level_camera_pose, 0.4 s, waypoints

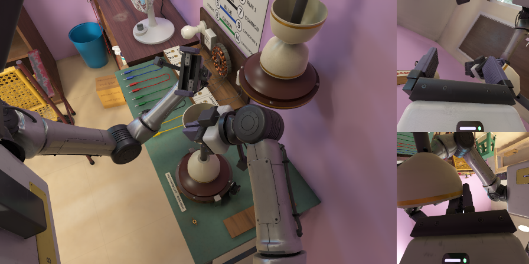R -23 515 352, -74 58 33, -40 1 -92, 5. L -40 464 496, -14 -71 -69, -15 71 -69, 94. Base. Camera 866, -1 83 56, 100 2 0
R494629338426558533460501408005 L490616374486429431485571431094 B500500500

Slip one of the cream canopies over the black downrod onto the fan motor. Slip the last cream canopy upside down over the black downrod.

R494647338426558533460501408000
